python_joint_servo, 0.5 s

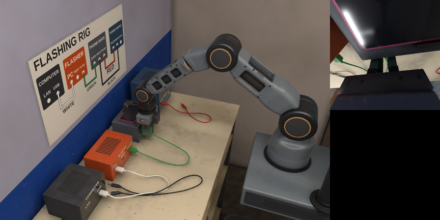R joints 1 49 84 0 48 -1, 588 -11 50, -1 0 -100, 0 -100 0, 14. Torso joints 497. Base. Camera 161 939 871, 29 -77 -57, -94 -35 0
arm.servo_j([0.019, 0.855, 1.463, -0.002, 0.835, -0.022])
arm.gripper.move(0.014)
torso.move(0.497)
base.move(0.000, 0.000, 0.000)

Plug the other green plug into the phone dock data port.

arm.servo_j([0.021, 0.876, 1.425, 0.000, 0.840, -0.025])
arm.gripper.move(0.000)
